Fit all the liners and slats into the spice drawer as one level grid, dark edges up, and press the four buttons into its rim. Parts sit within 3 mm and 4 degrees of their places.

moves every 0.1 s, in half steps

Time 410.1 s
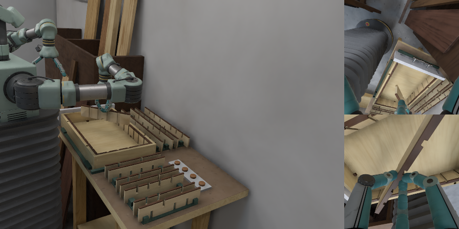C522 R429638596500600499477499403005t500483646i507505643m497505645e466589538 L345612643500600500499500600142t500609627i595445629m405445629e283579662

R458498548501456499500
R458498548501456499500
R459498550500458500500
R463496551501458501500
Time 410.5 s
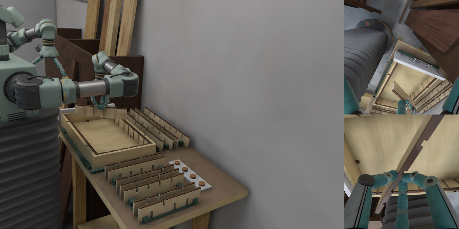C522 R422638605501600499503499400005t500483646i507505643m497505645e461587548 L345612643500600500499500600142t500609627i595445629m405445629e283579662

R466496551501458501500e463496551
R466494551501456501500
R465498550500458500500
R463496551501458499500
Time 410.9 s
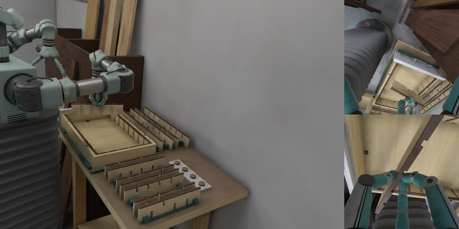C522 R416638615500600499528499404005t500483646i507505643m497505645e455586556 L345612643500600500499500600142t500609627i595445629m405445629e283580662

R462498552501458499500
R456500555503458500500
R449504562501466501500
R445506569503476500500
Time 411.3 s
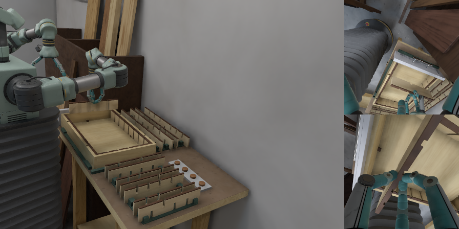C522 R409638625501600500550500413005t500483646i507505643m497505645e446583565 L345612643500600500499500600142t500609627i595445629m405445629e283580662

R446506571504486501500
R455506565504492501500
R466504548504496501500
R476504533
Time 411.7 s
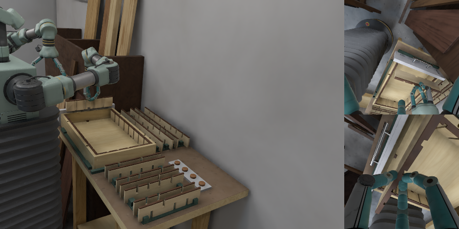C522 R401640637500600501556501417005t500483646i507505643m497505645e436584574 L345612643500600500499500600142t500609627i595445629m405445629e284580662

R487500516503498500500
hold
R499496499
hold
hold
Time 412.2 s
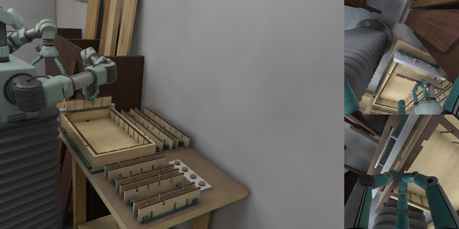C522 R399640639500600502556502417005t500483646i507505643m497505645e433584576 L345612643500600500499500600142t500609627i595445629m405445629e284579662

hold
hold
R501500496
R501504496
R501508496501502501500
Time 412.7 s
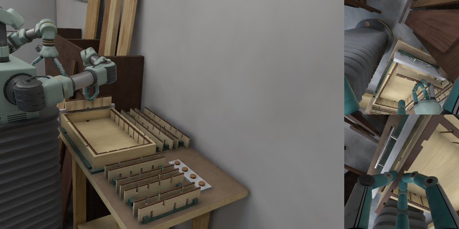C522 R399641639500600502556502417005t500483646i507505643m497505645e433584576 L345612643500600500499500600142t500609627i595445629m405445629e284579662

R500510494
R501510496
R501510496501502501500
R503510497
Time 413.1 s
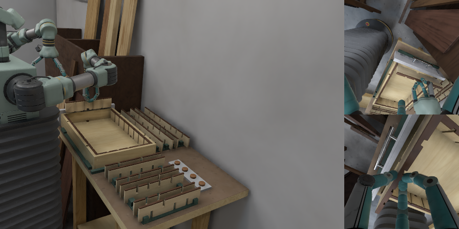C522 R400643639499600503555503417005t500483646i507505643m497505645e434586575 L345612643500600500499500600142t500609627i595445629m405445629e284580662

R501510496501504501500
R500510494
R500508494
R500504494
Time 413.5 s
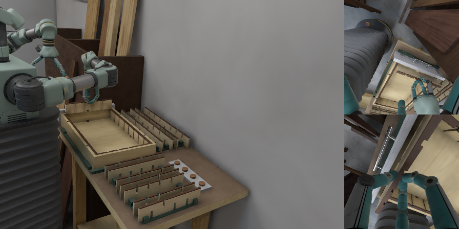C522 R400645639499600503554503416005t500483646i507505643m497505645e435588575 L345612643500600500499500600142t500609627i595445629m405445629e284580662

hold
hold
R500498497
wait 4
R499496499
hold
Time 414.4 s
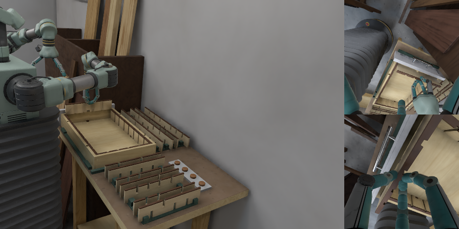C522 R400646639499600503554503416005t500483646i507505643m497505645e435588575 L345612643500600500499500600142t500609627i595445629m405445629e284580662

R499498499501500501500
hold
R500498497
hold
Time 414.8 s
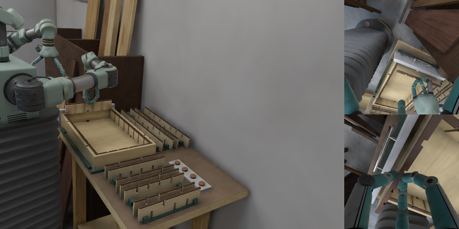C522 R400646639498600504554504416005t500483646i507505643m497505645e435589575 L345612643500600500499500600142t500609627i595445629m405445629e284580662

hold
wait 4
R501498496499500499500
R500500494
hold
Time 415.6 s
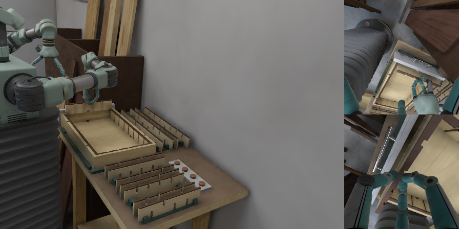C522 R400646639499600503554503416005t500483646i507505643m497505645e435589575 L345612643500600500499500600142t500609627i595445629m405445629e284580662

R499502496
hold
R500502497
R500500497
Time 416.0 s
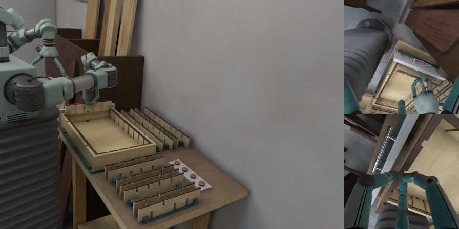C522 R400647639499600503554503416005t500483646i507505643m497505645e434589575 L345612643500600500499500600142t500609627i595445629m405445629e284580662

R500500497
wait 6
R501498496
R501500496
R500502494
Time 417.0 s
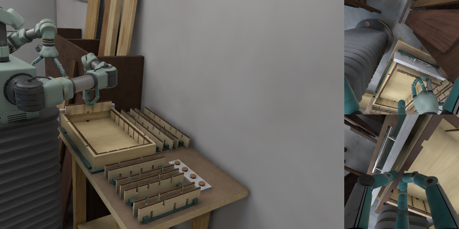C522 R400648639499600503554503416005t500483646i507505643m497505645e435590575 L345612643500600500499500600142t500609627i595445629m405445629e284580662

R499504496
R499508496
R500510497
R500510497
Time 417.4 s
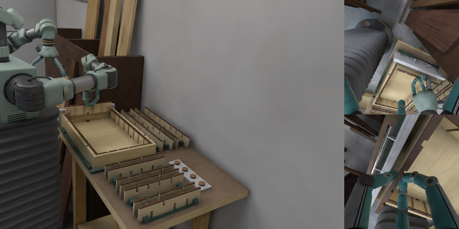C522 R400649639499600503554503416005t500483646i507505643m497505645e435591575 L345612643500600500499500600142t500609627i595445629m405445629e284580662

R500510497
R500508497501500501500
R500506497
R500504497
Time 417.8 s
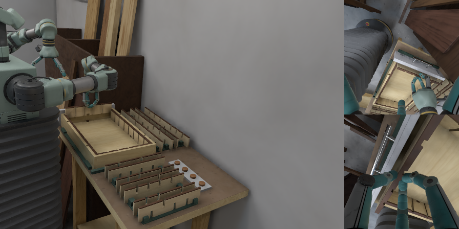C522 R400651639498600503554504416005t500483646i507505643m497505645e435592575 L345612643500600500499500600142t500609627i595445629m405445629e284580662

hold
hold
hold
hold
R500498497t500516492i484490489m517488487
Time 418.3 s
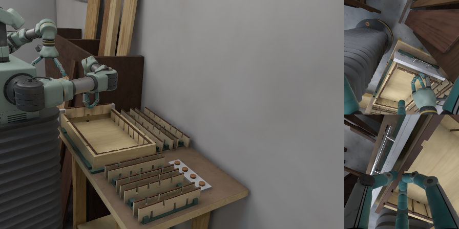C522 R400652639498600503554504416005t500483646i507505643m497505645e435593575 L345612643500600500499500600142t500609627i595445629m405445629e284580662

Rt500503499i497498498m503498498
Rt500499500i501501500m499501500
Rt500498500i502501500m498501500
R499496496t500498499m498501499
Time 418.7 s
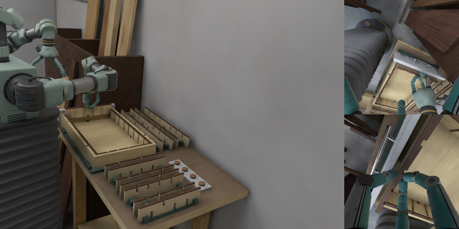C522 R400652639498600503554504416011t500480646i509507644m494507646e435593575 L345612643500600500499500600142t500609627i595445629m405445629e284580662

Ri501500499m499500499
Ri503501501m496502500
Rt500501501i505502502m491503501
Rt500502500i505502502
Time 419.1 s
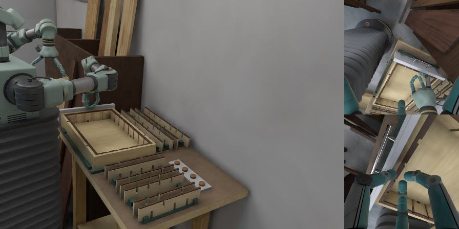C522 R399652639498600503554504416015t500480646i511507645m491508645e435593575 L345612643500600500499500600142t500609627i595445629m405445629e284580662

Rt500502501i504502502m493502501
Ri503502501
Ri502501501
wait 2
R503484494499500499500i501500500
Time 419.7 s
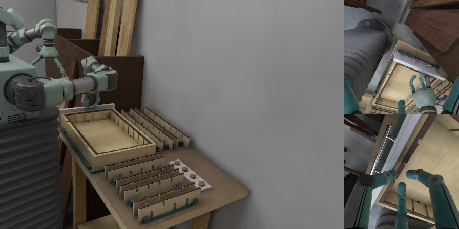C522 R399652639498600503554504416021t500481647i516509647m484510646e435593575 L345612643500600500499500600142t500609627i595445629m405445629e284580662

R508472486
R524470465
R539478441
R556490415
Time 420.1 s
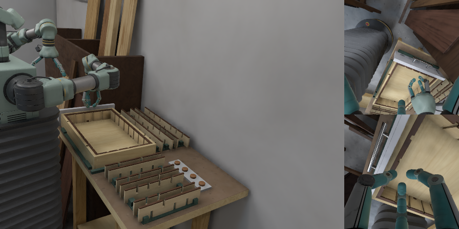C522 R403648635499600503554503416022t500481647i516509646m484510646e439590572 L345612643500600500499500600142t500609627i595445629m405445629e284579662

R566496399e585506426
R570502390499500499500
R573504387
R573506387
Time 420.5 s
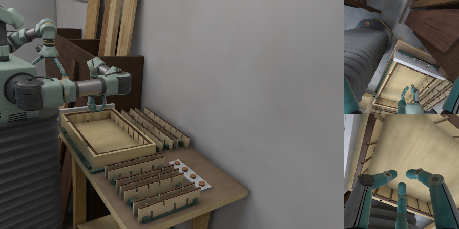C522 R414649618499600503554503416022t500481647i517509646m484510646e454590558 L345612643500600500499500600142t500609627i595445629m405445629e283579662

R573504390497498500500
R573502390e565508392
R573498390
R578498394
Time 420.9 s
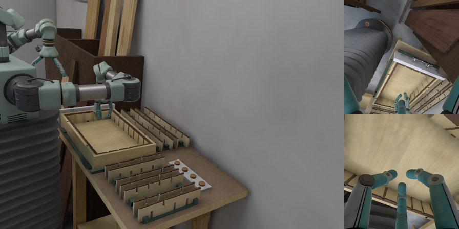C522 R426650599499600502555502416022t500481647i517509646m484510646e466591539 L345612643500600500499500600142t500609627i595445629m405445629e283580662

R580494399
R576498398
R570500392
R568500390
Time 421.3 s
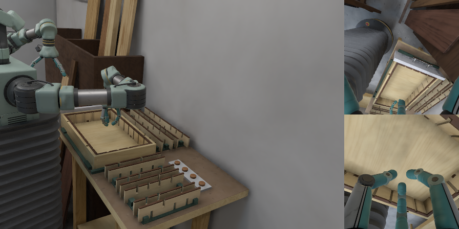C522 R438649584499600502555502416022t500481647i517509646m484510646e473591518 L345612643500600500499500600142t500609627i595445629m405445629e283580662

R569496391
R573496392499498499500
R576496392
R576498390
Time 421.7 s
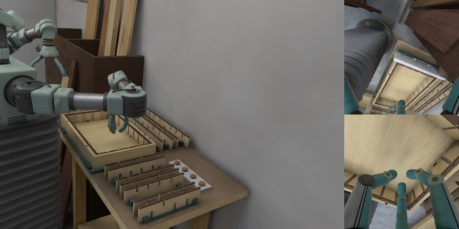C522 R452649564500600502556502417022t500481647i517509646m484510646e474590496 L345612643500600500499500600142t500609627i595445629m405445629e283580662

R575500388
R573500387
R576498387
R578498388
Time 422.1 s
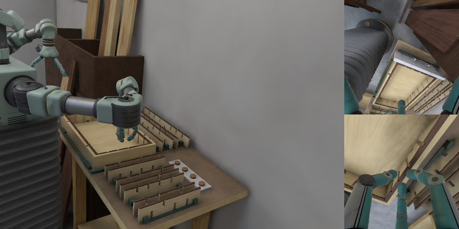C522 R464649545500600502556502417022t500481647i517509646m484510646e471590473 L345612643500600500499500600142t500609627i595445629m405445629e283580662

R578498388
R575498391e462500411
R575496394499500499500
R572496394
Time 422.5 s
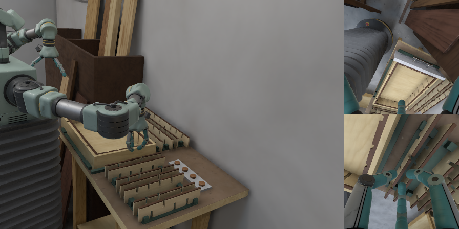C522 R476649528499600502556502417022t500481647i517509646m484510646e463591456 L345612643500600500499500600142t500609627i595445629m405445629e283580662

R572502391
R570502387499498499500
R569500385
R566500388
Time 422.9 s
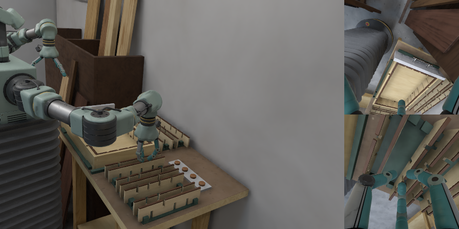C522 R489650510500600501556501417022t500481647i517509646m484510646e456593444 L345612643500600500499500600142t500609627i595445629m405445629e283580662

R563502394499500499500
R559510409
R551522426
R534532455
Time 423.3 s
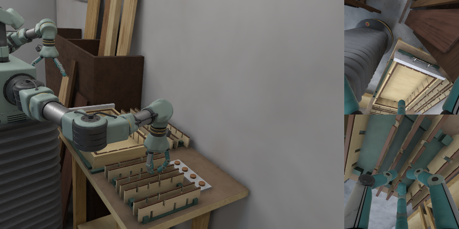C522 R499651492500600501556501417022t500481647i517509646m484510646e452594439 L345612643500600500499500600142t500609627i595445629m405445629e283580662

R516536479
R503526494499500499500
hold
hold
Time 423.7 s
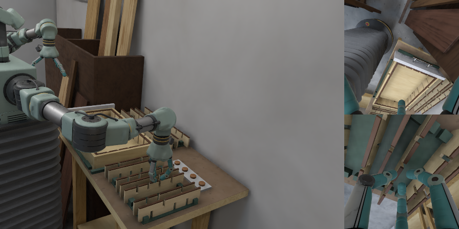C522 R503657488500600501556501417022t500481647i517509646m484510646e452594439 L346612643500600500499500600142t500609627i595445629m405445629e283580662

hold
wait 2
R496496501
hold
hold
